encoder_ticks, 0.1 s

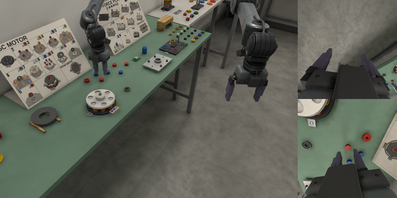R joints -32 21 16 92 -49 -54 52, 188 -415 64, 0 0 -100, -23 -97 0, 38. L joints 25 -4 -8 69 3 -94 6, 569 169 228, 0 0 -100, 0 -100 0, 94. Torso joints 693. Base. Camera 1244 -185 788, -76 2 -65, 0 100 3
1688,2287,2230,3100,1496,1431,2642,38,2333,2007,1956,2830,2082,978,2115,94,693,0,0,2048

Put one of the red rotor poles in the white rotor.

1691,2291,2209,3073,1536,1448,2617,38,2333,2007,1956,2831,2082,978,2115,94,693,0,0,2048
